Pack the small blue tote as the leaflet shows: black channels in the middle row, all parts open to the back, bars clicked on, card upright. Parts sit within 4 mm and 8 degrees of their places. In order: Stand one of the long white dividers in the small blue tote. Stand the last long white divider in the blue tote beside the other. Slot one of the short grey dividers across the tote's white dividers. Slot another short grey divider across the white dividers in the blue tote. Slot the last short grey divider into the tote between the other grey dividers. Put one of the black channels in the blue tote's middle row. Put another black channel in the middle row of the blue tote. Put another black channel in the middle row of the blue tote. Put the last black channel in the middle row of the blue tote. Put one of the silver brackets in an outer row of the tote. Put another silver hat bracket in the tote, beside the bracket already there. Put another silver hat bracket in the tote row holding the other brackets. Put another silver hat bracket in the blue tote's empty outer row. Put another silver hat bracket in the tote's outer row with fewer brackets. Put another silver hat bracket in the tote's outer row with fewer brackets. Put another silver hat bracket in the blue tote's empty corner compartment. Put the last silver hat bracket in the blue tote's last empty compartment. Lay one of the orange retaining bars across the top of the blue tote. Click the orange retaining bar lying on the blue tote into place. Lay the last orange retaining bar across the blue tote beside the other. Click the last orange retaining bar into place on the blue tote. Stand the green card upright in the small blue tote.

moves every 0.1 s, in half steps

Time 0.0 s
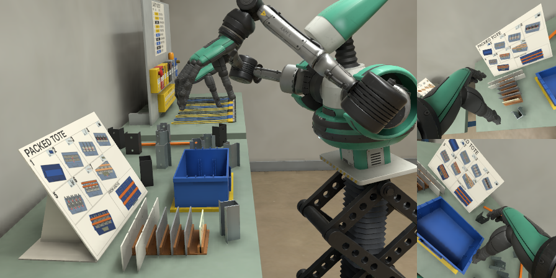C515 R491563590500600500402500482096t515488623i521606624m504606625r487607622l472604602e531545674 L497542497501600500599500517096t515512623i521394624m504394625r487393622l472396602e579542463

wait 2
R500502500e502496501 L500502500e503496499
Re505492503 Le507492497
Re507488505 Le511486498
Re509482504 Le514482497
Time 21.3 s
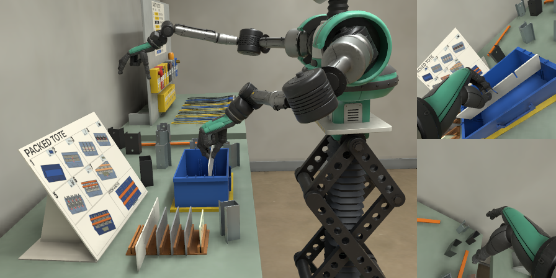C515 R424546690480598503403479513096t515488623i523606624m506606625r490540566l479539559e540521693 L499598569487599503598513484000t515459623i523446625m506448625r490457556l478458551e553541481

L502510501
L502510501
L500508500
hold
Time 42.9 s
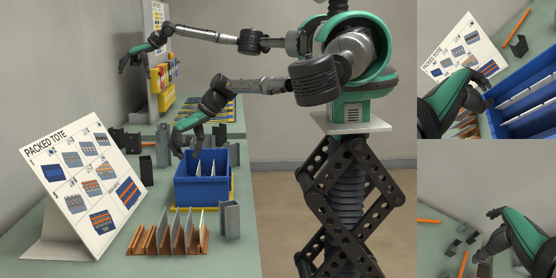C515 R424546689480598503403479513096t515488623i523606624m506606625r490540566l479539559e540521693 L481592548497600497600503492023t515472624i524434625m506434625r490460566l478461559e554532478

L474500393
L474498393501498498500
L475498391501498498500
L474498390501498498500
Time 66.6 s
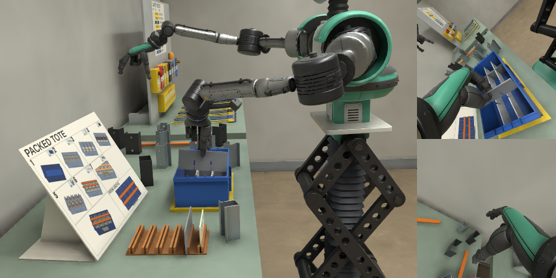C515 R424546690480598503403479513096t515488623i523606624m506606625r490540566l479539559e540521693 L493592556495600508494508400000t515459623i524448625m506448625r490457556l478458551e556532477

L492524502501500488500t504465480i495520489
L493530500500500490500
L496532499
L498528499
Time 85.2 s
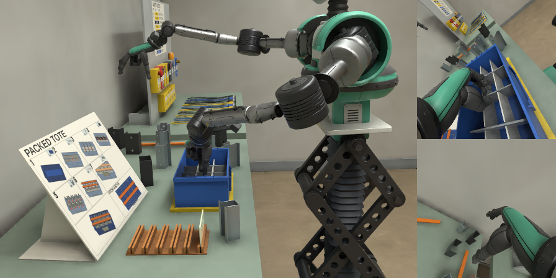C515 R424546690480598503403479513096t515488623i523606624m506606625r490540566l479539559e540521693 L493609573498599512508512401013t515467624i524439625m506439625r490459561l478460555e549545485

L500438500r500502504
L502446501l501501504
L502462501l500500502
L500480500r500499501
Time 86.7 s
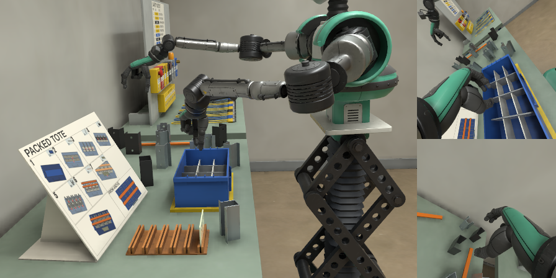C515 R424562690480598503403480513072t515502624i524587626m506591625r490540566l479539559e541526695 L490586565498600510516510402024t515473624i524433625m506434625r490460566l478461559e552536480

R500612500t500513500i500489500m500488500 L465432416492476497500
R500614500t500513500i500489500m500488500 L463436412492474497500
R501614498t500511500i500488500m500488500 L463436412492474497500
R500606500t500510500i500488500m500488500 L464436415492474497500
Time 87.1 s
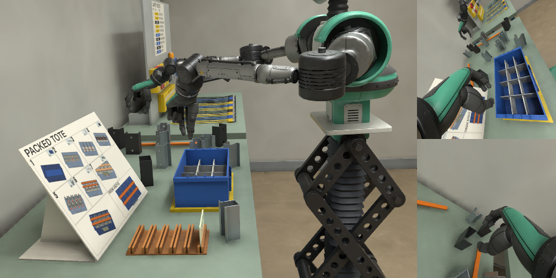C515 R424585690480598503403480513042t515517624i524572626m506576625r490540566l479539559e542536693 L482574548498600504533505406024t515473624i524433625m506434625r490460566l478461559e557529476

R501594498t500509500i500494500m501488500e494532481 L466438419492476497500
R500572500t500509500i500496500m501495500e494522484 L471448432493480495500
R500550500t500503500m500496500 L478462446495484497500
R500526500t500503500 L489480470
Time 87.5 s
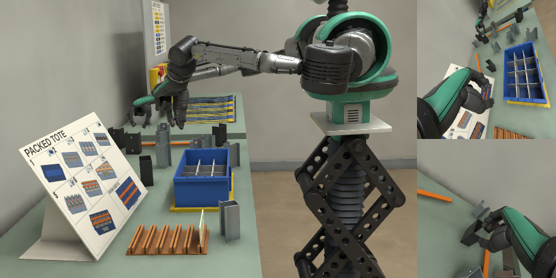C515 R424599690480598503403480513027t515525624i524567626m506568625r490540566l479539559e541541690 L477564535500600501546500411024t515473624i524433625m506434625r490460566l478461559e559526474

Rt500504499i499496499m500495499r500500499
Rt500502500i500499500m500499500r499500500
hold
Ri500502500
Ri500501500m500501500
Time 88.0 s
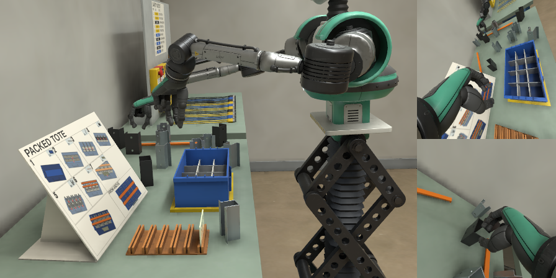C515 R424599689480598503403479513024t515527624i523566625m506566625r490540566l479539559e541541690 L477564534500600500546500411024t515473624i524433625m506434625r490460566l478461559e559526474

hold
hold
R499512502t500505500i500495500m500495500
R497526501
R497540501t500505500i500494500m500495500
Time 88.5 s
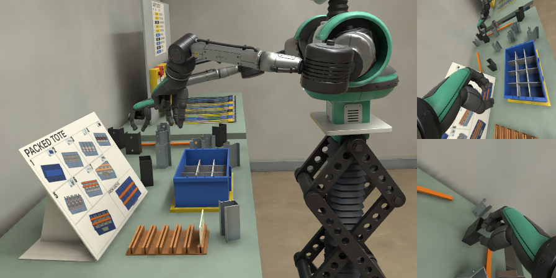C515 R423603689480598503403479513016t515531624i524562626m506562625r490540566l479539559e540542688 L477564534500600500546500411024t515473624i524433625m506434625r490460566l478461559e559526474

R497538501t500505500i500494500m500495500
R500526500t500504500i500494500m500495500
Rt500505500i500494500m500495500
Rt500505500i500494500m500495500
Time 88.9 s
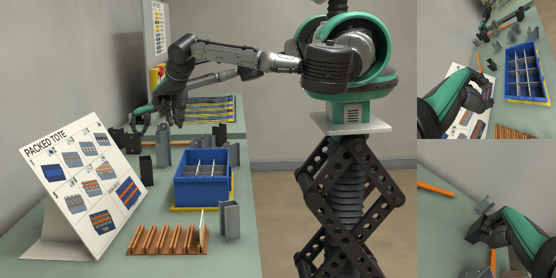C515 R423607690480598503403479513004t515536625i524555626m506556625r490540566l479539559e539545685 L477564534500600500546500411024t515473624i524433625m506434625r490460566l478461559e559526474

Rt500505500i500494500m500495500
Rt500505500i500498499m500495500
Rt500507498i499494498m500497498
Rt502523490i496487494m499490494r500500497l500501498
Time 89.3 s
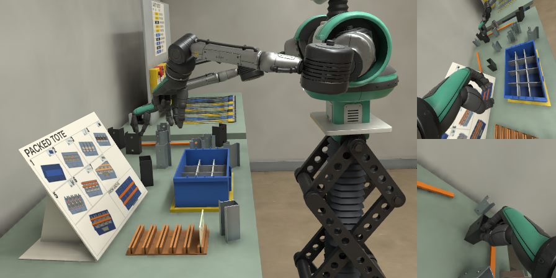C515 R423607690480598503403479513000t515538625i524551626m506553625r490540566l479539559e539545685 L477564534500600500546500411024t515473624i524433625m506434625r490460566l478461559e559526474

Rt505537479i495482491m498485490l501500497
Rt507541475i495483490m498482488l501501497
R500496500t508541476i495481490m497480488r500500497l501501497
R500484500499500502500t507539477
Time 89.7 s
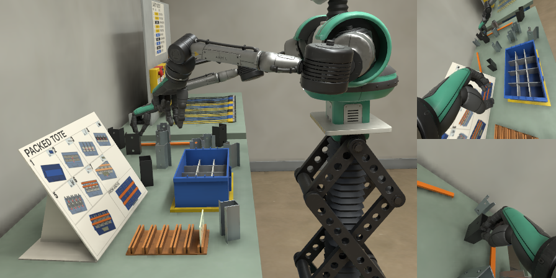C515 R423607690480598503403480513000t515541624i524551626m507554625r490540562l479540556e539545685 L477564534500600500546500411024t515473624i524433625m506434625r490460566l478461559e559526474

R500468500r500500497l500500498
R500456500m497479487r500501497l500500498
R500450500
R501456498r500501497l500501498
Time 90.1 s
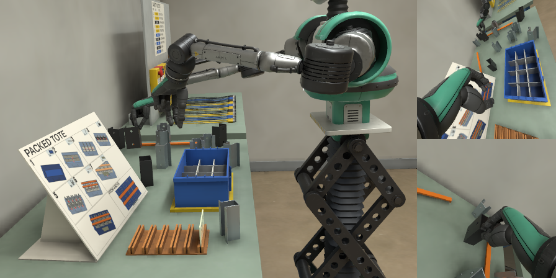C515 R423599690479598503403479513000t514541624i524551626m507553625r490541559l478540553e540542689 L477564534500600500546500411024t515473624i524433625m506434625r490460566l478461559e559526474

R500466500
R500482500
Rt508539477r500501498l500501499
hold
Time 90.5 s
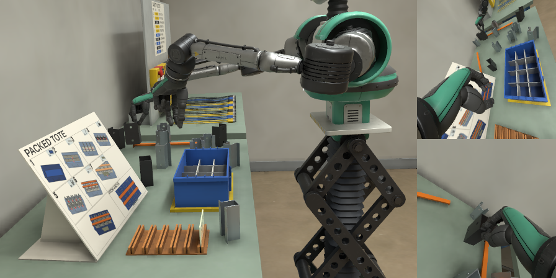C515 R423596690479598503403479513000t515541624i524551626m507553625r490542557l478541552e540541690 L477564534500600500546500411024t515473624i524433625m506434625r490460566l478461559e559526474

hold
R503498499
hold
hold
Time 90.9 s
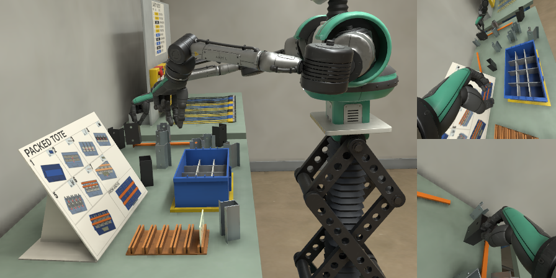C515 R423596690479598503403479513000t515541624i524551626m507553625r490542556l478542551e541541690 L477564534500600500546500411024t515473624i524433625m506434625r490460566l478461559e559526474

hold
R500474500
R500446500
R502410497e504462522
R508398488500496500500e511456527
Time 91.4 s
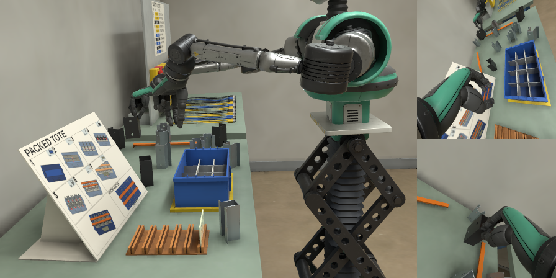C515 R423587689479598503403479513000t515541624i524551626m507553625r490542556l478542551e541537692 L477564534500600500546500411024t515473624i524433625m506434625r490460566l478461559e559526474

R526406462499482502500
R546434432500470500500
R561464414500462500500
R567484403499458502500
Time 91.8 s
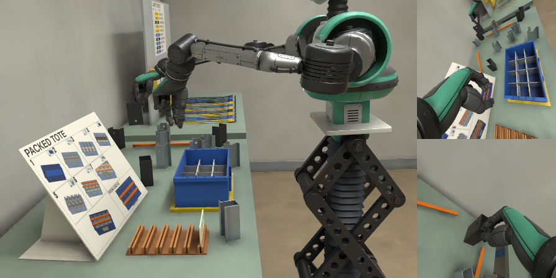C515 R431573678478598500402478497000t515541624i524551626m507553625r490542556l478542551e547533701 L477564534500600500546500411024t515473624i524433625m506434625r490460566l478461559e559526474

R569498399497454501500
R570500398497454501500t508539477i493478489m498479487r500501500
R569500399497454501500e524500519
R569502399497454501500
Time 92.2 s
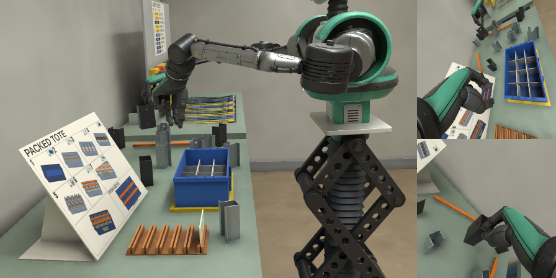C515 R445573658479597493408477468000t515541624i524551626m506553625r490543556l478542551e554534706 L477564534500600500546500411024t515473624i524433625m506434625r490460566l478461559e559526474

R566498400499454502500
R567500398497456501500
R567500398497456501500
R569500399498454499500
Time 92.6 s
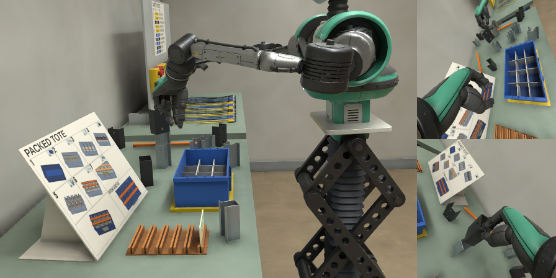C515 R458573638481597486422476442000t515541624i524551626m506553625r490543556l478542551e556535707 L477564534500600500546500411024t515473624i524433625m506434625r490460566l478461559e559526474

R567498398498454499500
R567500398497454501500e483506486
R568500397497456501500
R567500398497456501500
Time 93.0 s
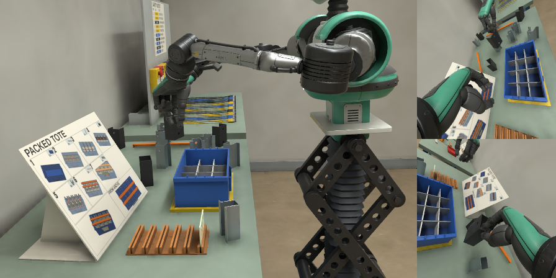C515 R472573618486597480444476421000t515541624i524551626m506553625r490543556l478542551e553536705 L477564534500600500546500411024t515473624i524433625m506434625r490460566l478461559e559526474

R567498398497456501500
R566500400497456501500
R565502401497456501500
R560510408498460499500
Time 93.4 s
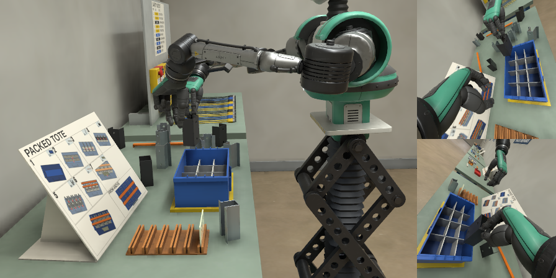C515 R486573598492597476470475408000t515541624i524551626m506553625r490543556l478542551e547540698 L477564534500600500546500411024t515473624i524433625m506434625r490460566l478461559e559526474

R545522434498470499500e478516468
R529530462498482499500e487514477
R510522485e497510491
R505510496e499506497
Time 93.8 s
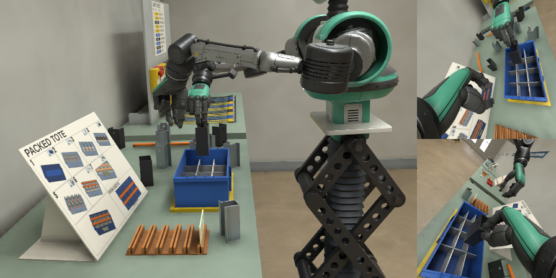C515 R493578588496597475484474405000t515541624i524551626m506553625r490543556l478542551e543543692 L477564534500600500546500411024t515473624i524433625m506434625r490460566l478461559e559526474

Rt509539477i493478488
hold
hold
hold
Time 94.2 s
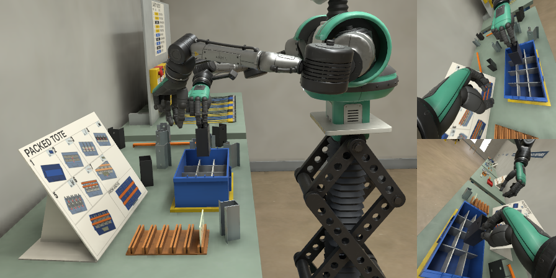C515 R493578588496597474484474405000t515541624i524551626m506553625r490543556l478542551e543543693 L477564534500600500546500411024t515473624i524433625m506434625r490460566l478461559e559526474

R500498500
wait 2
R503516499497496501500
R503534499496492502500
R503556499
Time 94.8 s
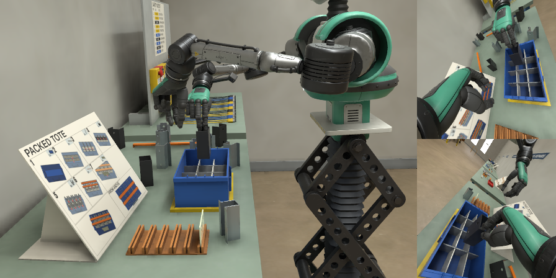C515 R493582588496596473487473405000t515541624i524551626m506553625r490543556l478542551e544545692 L477564534500600500546500411024t515473624i524433625m506434625r490460566l478461559e559526474

R500564500
R502574501
R502572501
R502566501e507522490
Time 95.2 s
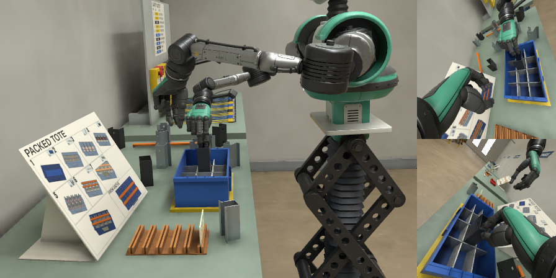C515 R493596588496596473488472405000t515541624i524551626m506553625r490543556l478542551e546552691 L477564534500600500546500411024t515473624i524433625m506434625r490460566l478461559e559526474

R500556500e504518491
R500542500
R502530501
R502514501
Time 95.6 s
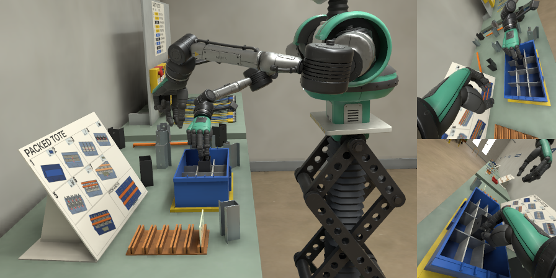C515 R493605588496596473488472405000t515541624i524551626m506553625r490543556l478542551e547555689 L477564534500600500546500411024t515473624i524433625m506434625r490460566l478461559e559526474

R500504500
hold
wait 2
R500500500t505521491i497488495m499489494
Rt500499500i500499500m500499500
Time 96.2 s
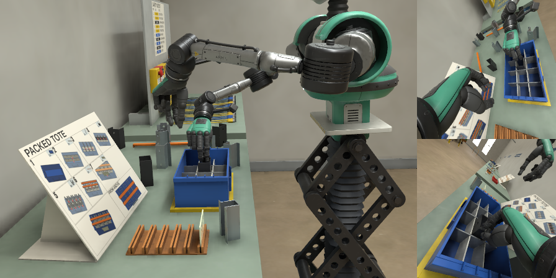C515 R493606588496596473488472405000t515540624i525551626m505553625r490543556l478542551e547555689 L477564534500600500546500411024t515473624i524433625m506434625r490460566l478461559e559526474

Ri500501500m500501500
R502502501t500499500i499501500m501502500
Rt500499500i500505501
Rt500499500i500505500m500503500
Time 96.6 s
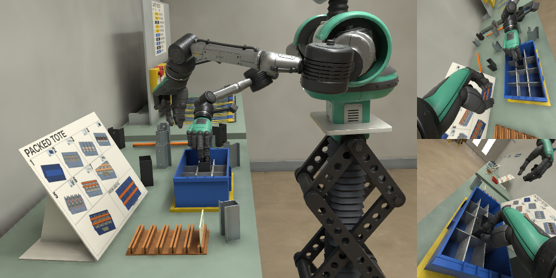C515 R493606588496596473488472405002t515537625i524553626m506555626r490543556l478542551e547555689 L477564534500600500546500411024t515473624i524433625m506434625r490460566l478461559e559526474

Rt501495500i500509499m500505500r500499502l501498502
R500496500i500510499r500498506l500499503
R500480500t500497500i500511499r500499505l501498506
R500464500i500503499r500499503
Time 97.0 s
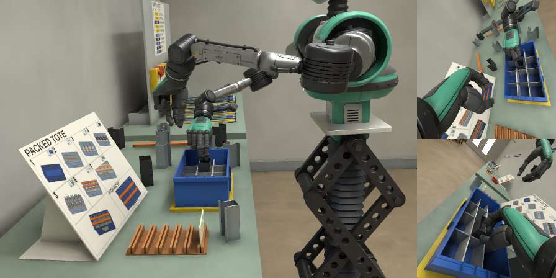C515 R493604588496596473488472405014t515533625i524564626m506560626r490541561l478540556e547555689 L477564534500600500546500411024t515473624i524433625m506434625r490460566l478461559e559526474

R500460500t500501500i500498500r500500502l500500503
R500466500r500500502l500500502
R500480500r500500502
Rr500500502
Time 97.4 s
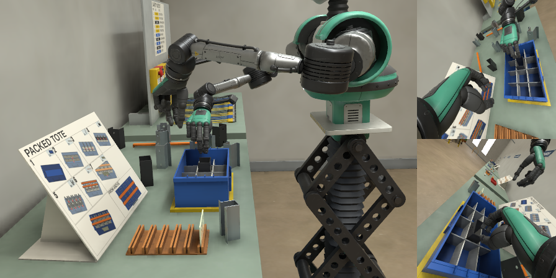C515 R493598588496596473488472405012t515533625i524560626m506560626r490541564l478539559e546553690 L477564534500600500546500411024t515473624i524433625m506434625r490460566l478461559e559526474

Rr500500502l501500501
hold
Rr500499501
Rr500499501
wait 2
R503478509500504500500t500495500i500505500m500505500
R505460525501510498500t500494500i500506500m500506500
